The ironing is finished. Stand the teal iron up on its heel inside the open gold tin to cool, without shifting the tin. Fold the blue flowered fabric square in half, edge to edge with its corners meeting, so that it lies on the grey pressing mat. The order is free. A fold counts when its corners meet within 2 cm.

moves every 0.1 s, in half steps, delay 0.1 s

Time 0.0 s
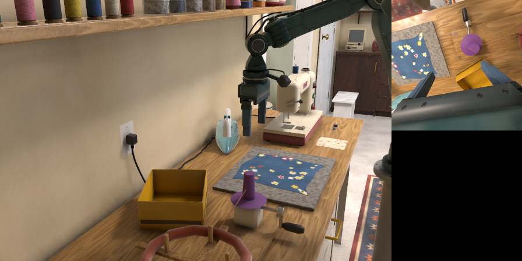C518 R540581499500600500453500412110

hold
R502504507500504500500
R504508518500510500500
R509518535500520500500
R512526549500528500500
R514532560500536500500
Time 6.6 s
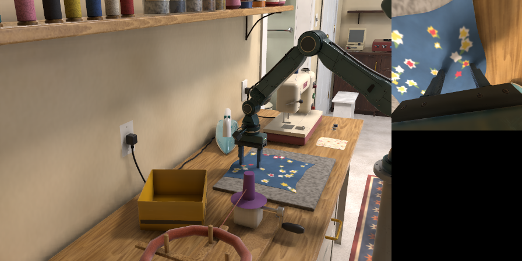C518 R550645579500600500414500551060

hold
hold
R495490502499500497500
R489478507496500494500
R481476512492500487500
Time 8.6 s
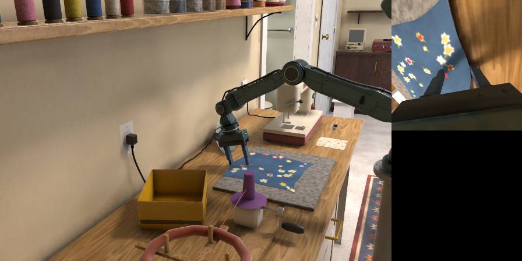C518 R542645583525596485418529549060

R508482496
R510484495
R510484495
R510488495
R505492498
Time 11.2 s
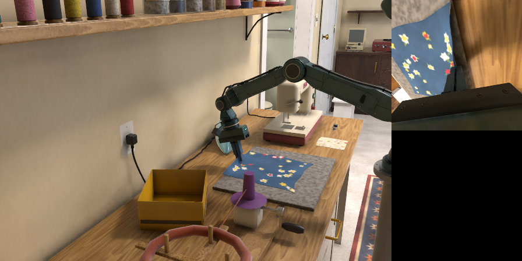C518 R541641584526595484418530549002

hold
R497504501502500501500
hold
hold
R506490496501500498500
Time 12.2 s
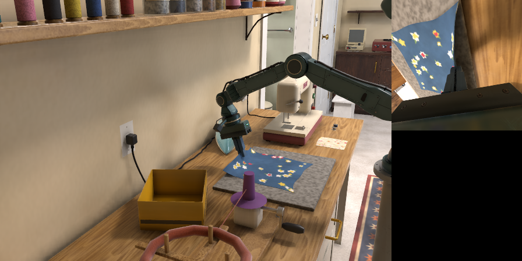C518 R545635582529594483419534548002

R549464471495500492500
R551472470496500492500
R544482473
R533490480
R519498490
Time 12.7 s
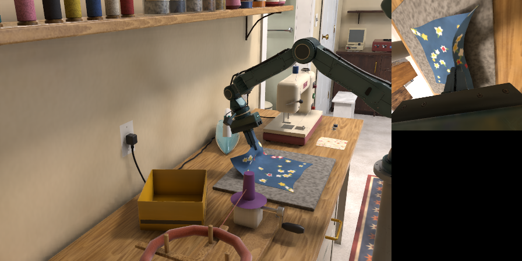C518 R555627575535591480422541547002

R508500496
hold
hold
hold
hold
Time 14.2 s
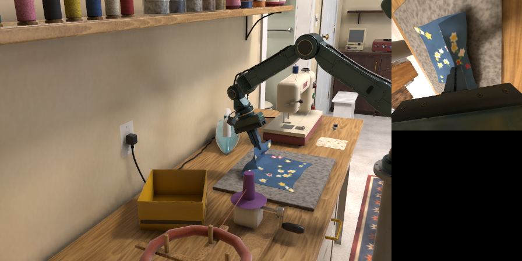C518 R558627574535591480422541547002

hold
hold
hold
hold
hold
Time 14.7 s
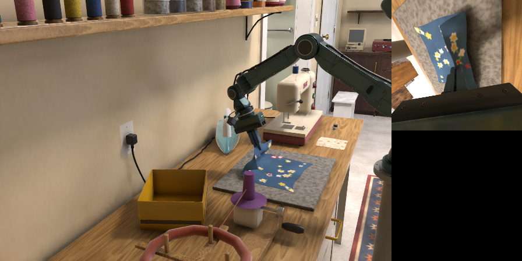C518 R558627574535591480422541547002

R514502490501500504500
R528504480505500508500
R539506476510500514500
R541510474510500519500
R539510476512500521500
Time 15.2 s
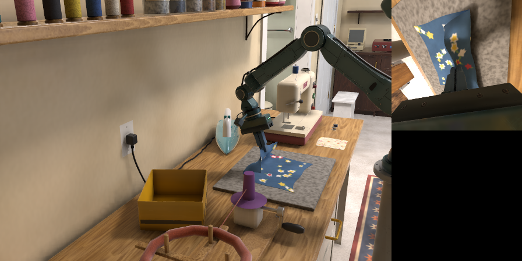C518 R563628570529594484419533548002

R531510479513500522500
R528510480513500522500
R528512482513500524500
R530514481513500524500
R533516480513500522500
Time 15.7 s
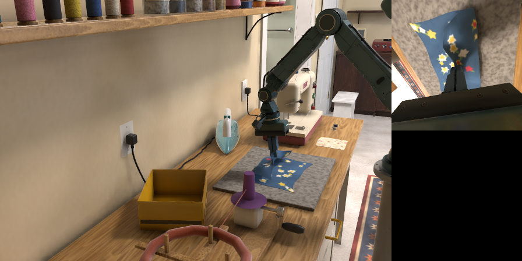C518 R571631565511599494415512551002

R535516479513500522500
R535516479513500522500
R538516478513500522500
R539518476512500521500
R536516477510500519500
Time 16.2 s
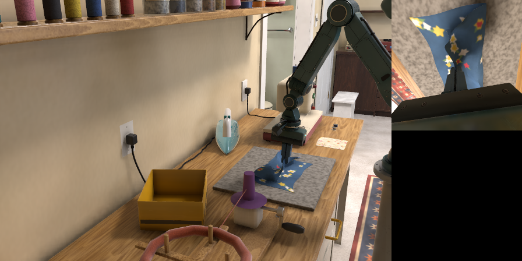C518 R580635560492600505414491551002

R528514480508500513500
R517508489506500506500
hold
hold
hold
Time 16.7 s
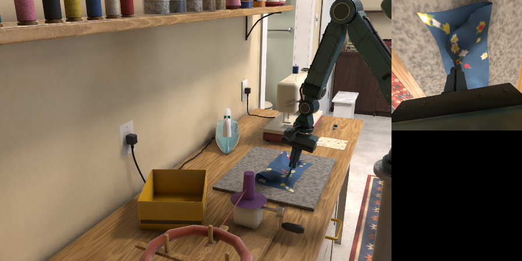C518 R584637557484598510416482550002

hold
R500490500497500497500
R500480500494500494500
R500472500493500489500
R500470500493500489500
R498468499492500487500
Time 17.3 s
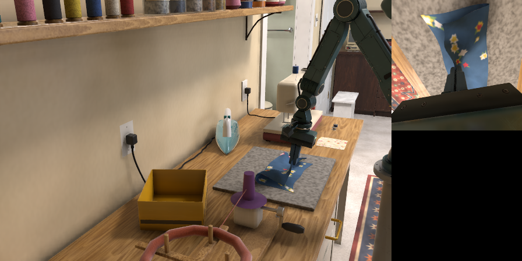C518 R584633557490599506415488551002

R498468499492500487500
R498472499493500489500
R500478500495500492500
R500488500
hold
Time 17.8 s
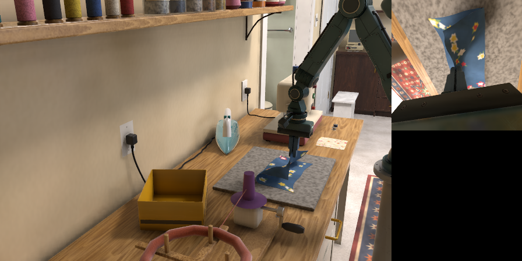C518 R584627557498600501414498551002

hold
R500500500
hold
hold
hold
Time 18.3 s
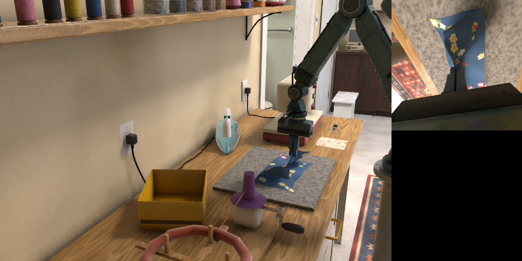C518 R584626557499600501414498551002

hold
R506510494503500503500
R514520490505500508500
R521528484507500511500
R523530485506500513500
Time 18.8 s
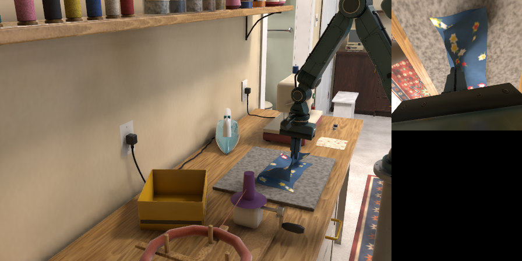C518 R586629555495600503414494551002

R523532485507500511500
R521532488507500511500
R516528491505500508500
R512524496504500508500
R507516498
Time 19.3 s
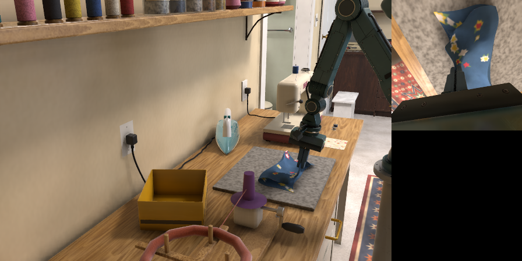C518 R591636552487599508415484551002

hold
hold
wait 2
R501500504502504501500
R502500507502510501500
R503500510502512501500
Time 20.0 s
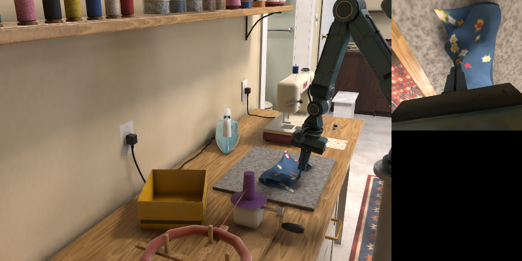C518 R591638553485599509416483551002

R503500510500514500500
R502502511502514501500
R501502509502514501500
R501502509501514503500
R501500509501514503500
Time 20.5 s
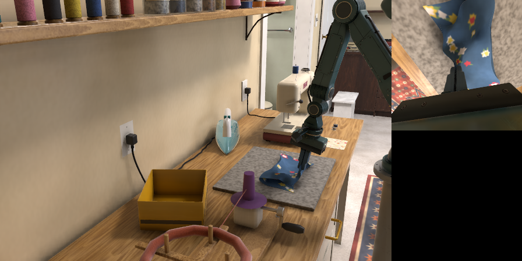C518 R592638555486598511421482559002

R502500511501514503500
R502500511502514501500
R503500510500514500500
R501500509500514500500
R501500509502514501500
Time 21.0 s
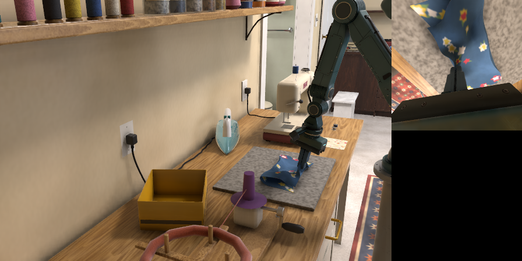C518 R592638557486598514430481569002

R501500509502514501500
R500500506
R499500502498502499500
R499500497498494499500
R498500495498490499500
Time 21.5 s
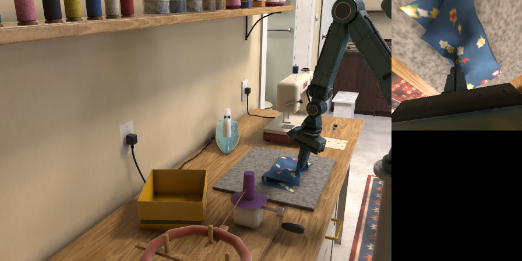C518 R592638559488598515436480574002

R498500493499486497500
R498500493497486497500
R496500492497486497500
R496500492497488497500
R496500492497486497500
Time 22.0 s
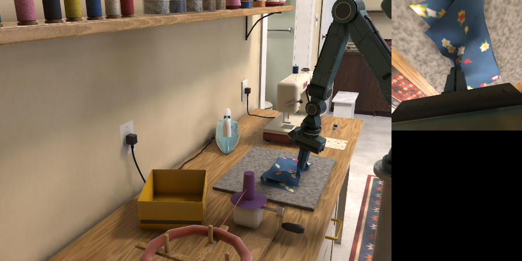C518 R592638557488598512429483568002

R498500493497486497500
R498500493499486497500
R496500492499486497500
R496500492497486497500
R498500493496486499500
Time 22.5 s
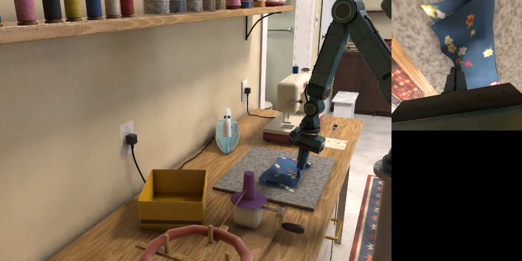C518 R591638556489599509421486560002

R501504492500488500500
R503508492501490503500
R505514493502494505500
R507516492504496508500
R507516492505498508500
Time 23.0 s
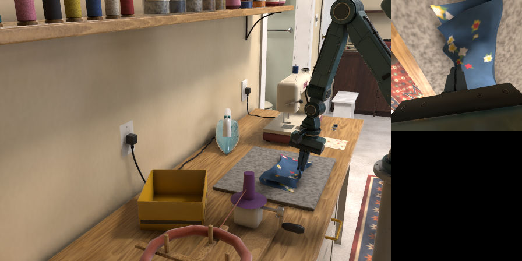C518 R591639554488599508416485551002

R506512494505498508500
R505508498
hold
hold
hold
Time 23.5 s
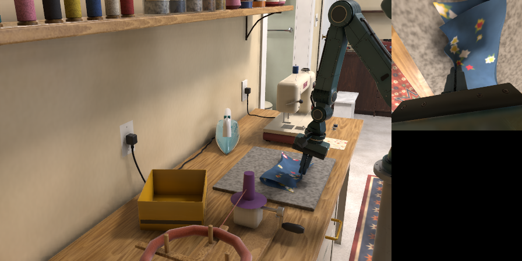C518 R592641553481598511416479550002

hold
R500500500500500500500
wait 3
R500500500500500500540
R500500500500500500540
R500502500500500500540
R500502500500500500533
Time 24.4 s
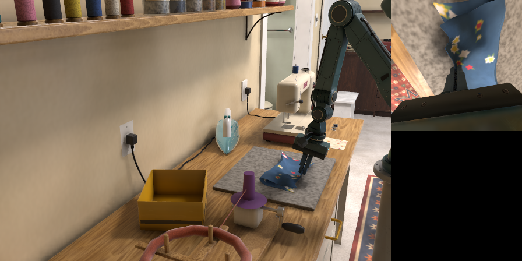C518 R592641553481598511416478550003

hold
hold
R500496500500498500500
R503488499499492497500
R503478497499486497500
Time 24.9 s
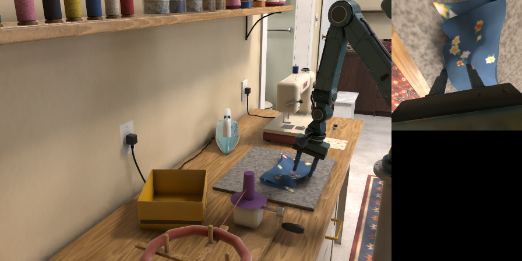C518 R592641553481598511416478550045

R503468497501480498500
R503462497501474498500
R501460496501472498500
R498466495501470498505
R492478493501466496500
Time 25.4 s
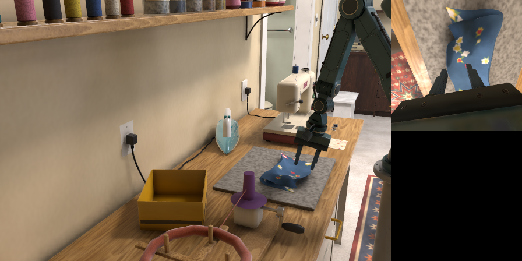C518 R593634552481598508408480534045

R489488494501462496504
R488494493500460494500
R488496491500460494506
R486496491502460494500
R488496491502460494508
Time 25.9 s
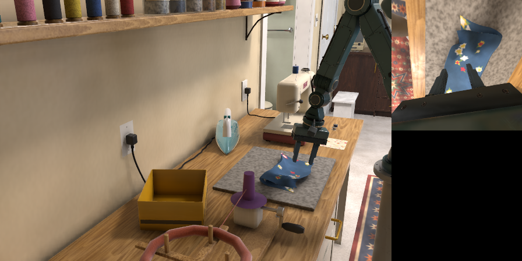C518 R591631551483599503402483508045

R488494493502460494500
R488494493503460492506
R489494494503460492500
R488494493502460494508
R488494491502460494500
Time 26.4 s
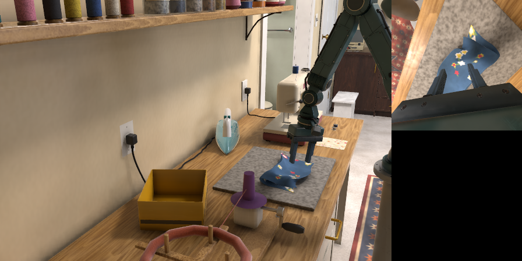C518 R588629549489599500405489471055

R488494491502460494500
R489494494502460494500
R489496494502460494504
R488496493502460494500
R488496493502460494500
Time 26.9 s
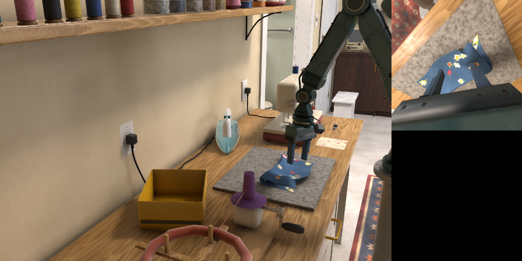C518 R585628547493600499420494440061

R489494494502460494500
R489494494502462494503
R489494494502466494500
R491496495502472494500
R493498495501478496500
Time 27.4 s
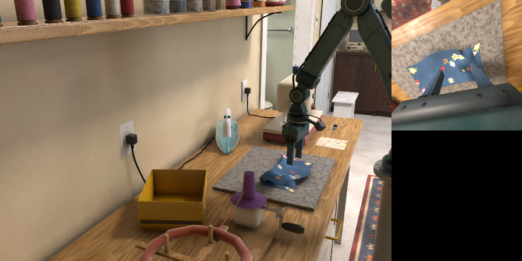C518 R582627546498600499441498419064

R496498499501486498500
hold
R500500500500498500500
hold
hold
R501512498500498500503
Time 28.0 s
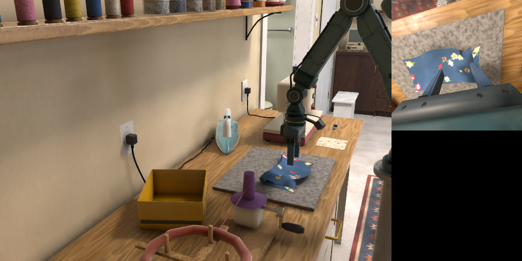C518 R581626545500600500453500412064

R503526499500496500506
R505546498500492500500
R508556496500490500508
R506562496500490500500
R506556496500492500500
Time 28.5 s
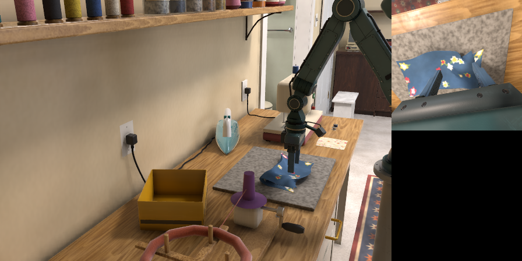C518 R582634544500600500457500410072

R503546499
R503532499
R500518500
hold
hold
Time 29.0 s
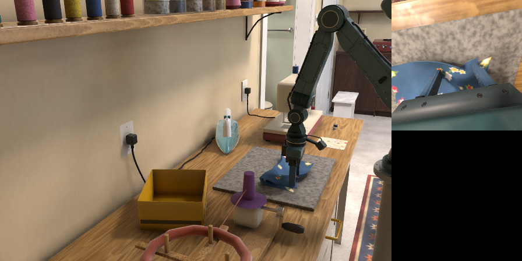C518 R583644544500600500460500408072

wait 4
R500502500
R500504500
hold
R500504500
hold
hold
hold
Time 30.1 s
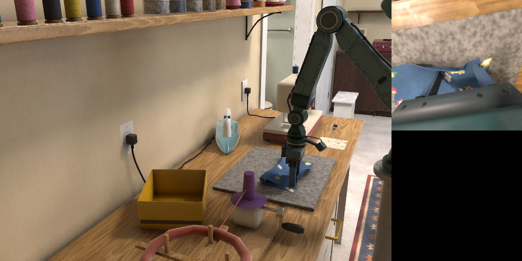C518 R583644544500600500460500408072

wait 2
R500502500500500500504
R498502499
R497502497500500500509
R498504495
R498504495500500500504
R498502493
R498502493500500500505
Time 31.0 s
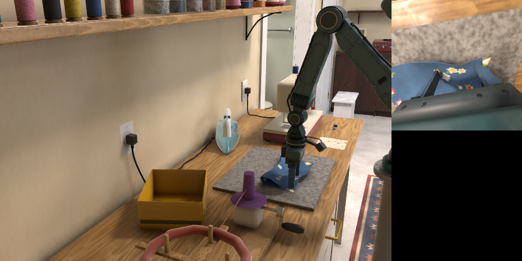C518 R582644543500600500460500408085

R498504493
R498504493500500500505
R498502493
R496502492500500500505
R496504492
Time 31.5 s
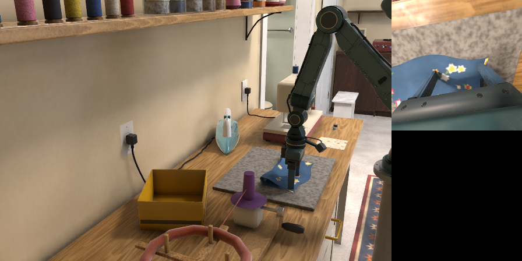C518 R582644542500600500460500408094

hold
R498502495
hold
hold
hold
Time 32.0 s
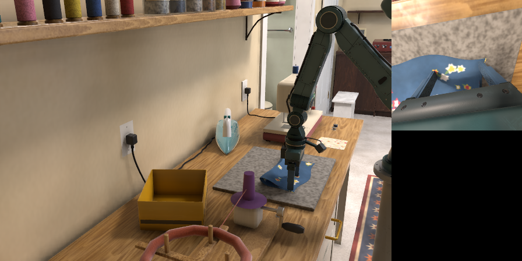C518 R581644541500600500460500408099

R501486498
R500466500500500500497
R496444511501500504500
R491436526503500510492
R481446553505502521500
R472464577508504531492
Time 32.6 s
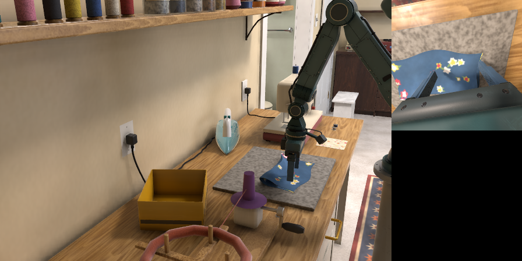C518 R581636543497600501460499408092

R466476594510504538500
R465476598511504540494
R465476598511504540500
R465476596510504538494
R465476598510504538500
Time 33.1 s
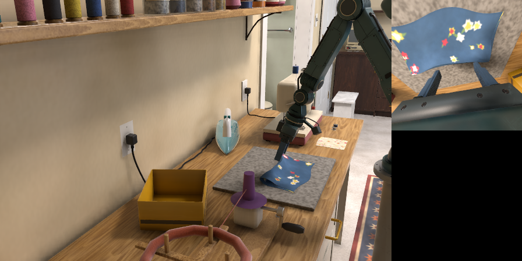C518 R573628564468594509458494409078

R465474598511504540493
R467474597511504540500
R467474597511504540494
R467474599509504539500
R465476598509504539496
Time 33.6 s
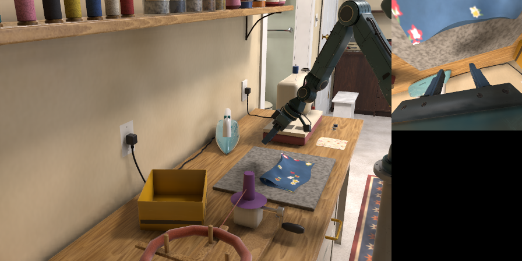C518 R564622587440578517458488410059

R460480598512504538500
R454488598512504538500
R443498599511504540500
R438506595510504538500
R438514584507504532500
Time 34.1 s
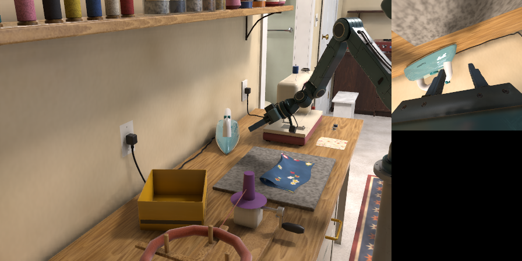C518 R555618609421557525460483410055

R443516571507502528503
R454516551505502521500
R466512535503502514500
R481506517
R492502505501500503495
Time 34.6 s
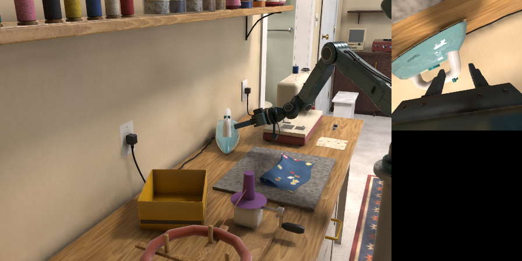C518 R542621627411534529462478410058

hold
hold
R500500500500500500505
hold
hold
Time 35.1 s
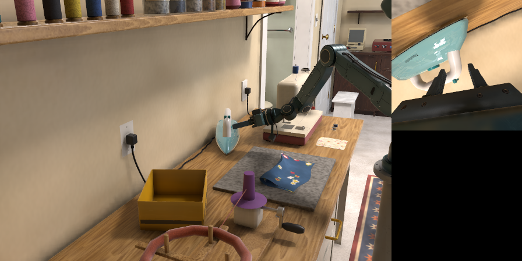C518 R541621628410533529462478410053

R494504504499496502500
R488506510501490503500
R482508515501486503500
R478508513501484503500
R473510511501484504500
R471510509501484504500
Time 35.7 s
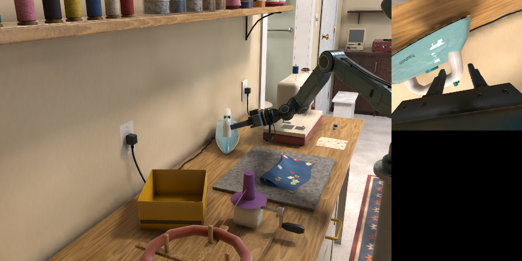C518 R537623631408531522470478407053

R468510507499484504500
R468510506501484504500
R469510504501486504500
R476508502501490503500
R485504501
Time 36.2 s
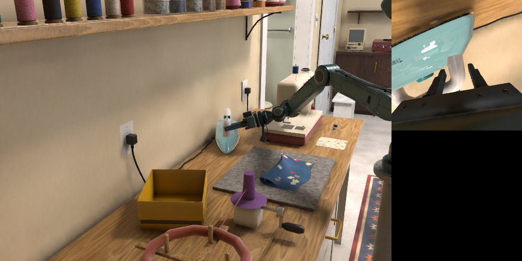C518 R530625632405528510484478404053

hold
hold
R501500503500500500460
R499500502500500500460
R500500500500500500460
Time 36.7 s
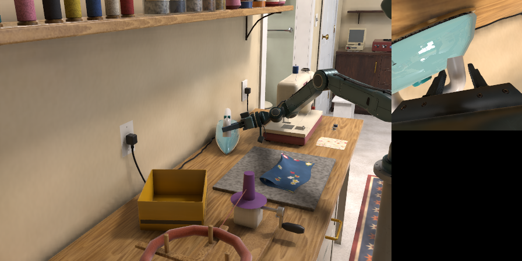C518 R528626633404528508486478403053

hold
R500500500500500500460
R501500503500500500490
R501500503502500501490
R501498503503500499490
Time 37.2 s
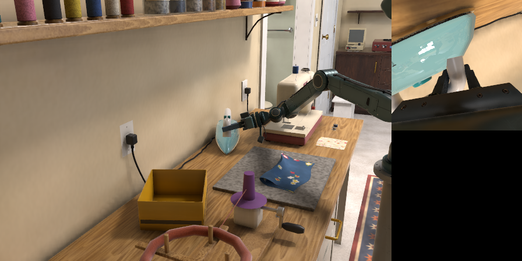C518 R528626632404528507486476404036

hold
hold
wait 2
R500492500497500501500
R499486496493500502500
R496476492487500502500
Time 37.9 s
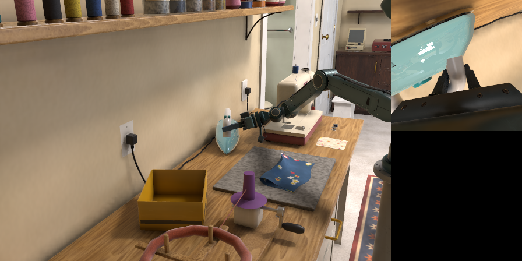C518 R528626632404528507486475404035

R495466485480500503500
R490458480475500506500
R490450475470498506500
R487442470466498507500
R486438467464500506500
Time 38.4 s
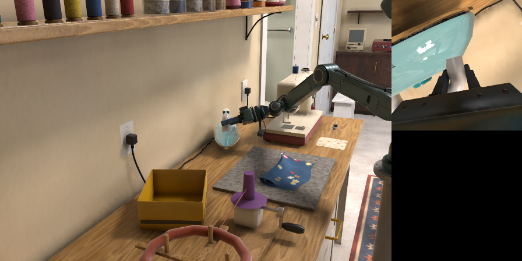C518 R527618628404527501486456411035

R486436463461500507500
R485436460461498507500
R483436458461498507500
R482436455462500505500
R483436453462500505500
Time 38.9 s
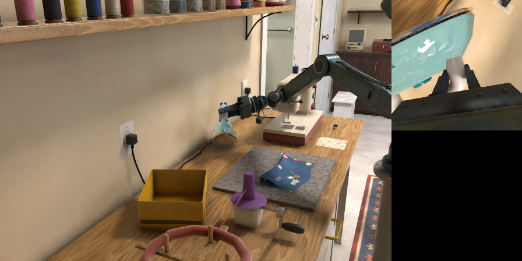C518 R523605620403523494488430429035

R481440453464500506500
R478436443470498506500
R475428434476498506500
R475420427
R474418425494498504500
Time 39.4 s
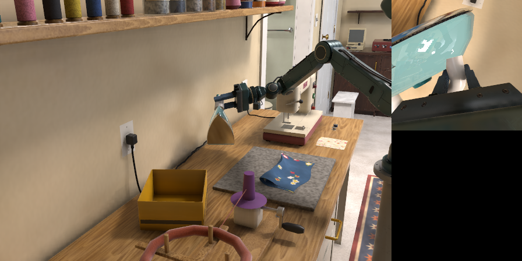C518 R518589605402517488490412453035

R473416427497498503500
R474416425
R474418425497498503500
R475418423497498503500
R475416423
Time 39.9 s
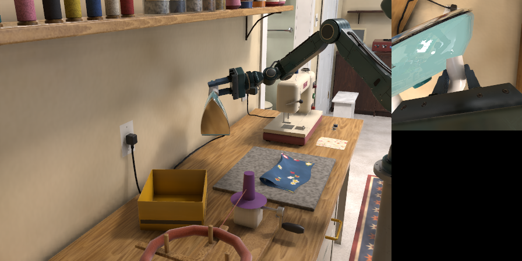C518 R512571587402516487491411455035

R475416423497498503500
R474418425497498503500
R473422422497498503500
R472426418497498503500
R471434411
